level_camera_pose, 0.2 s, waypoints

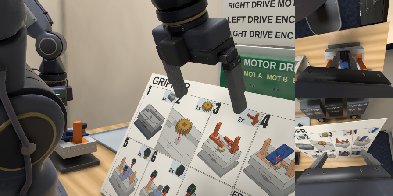R 94 108 495, 33 91 26, 61 0 -79, 110. L -243 279 843, 1 100 0, -39 0 92, 25. Base. Camera 379, 0 22 98, 100 -1 0
R524527374533591526561500421110 L439570461501600500461500592025 B500500500

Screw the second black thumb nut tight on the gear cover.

R523527374 L439570461501600500461500592039
